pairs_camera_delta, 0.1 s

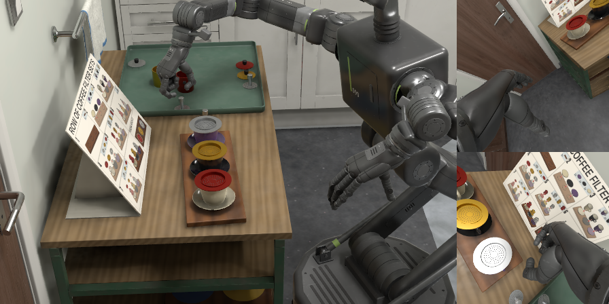R -134 -164 1927, 25 80 55, -80 49 -35, 17, tips 17 24 106, 17 69 108, 7 43 74, -10 40 66, -21 39 59. L 274 92 1394, 3 83 56, 100 -3 -1, 96, tips 15 12 123, 21 -106 124, 4 -106 125, -13 -107 122, -28 -104 102. Base. Camera 1099, -2 -83 -56

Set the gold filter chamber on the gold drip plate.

R: position x=+0 y=-1 z=-1 grip=+1 thumb thumb_x=+0 thumb_y=+0 thumb_z=+1 index index_x=+0 index_y=+1 index_z=+2 middle middle_x=+0 middle_y=+0 middle_z=+0 ring ring_x=+0 ring_y=+0 ring_z=+0 little little_x=+0 little_y=+0 little_z=+0 | L: position x=+0 y=+0 z=+0 | base forward=+0 left=+0 turn_left=+0.0
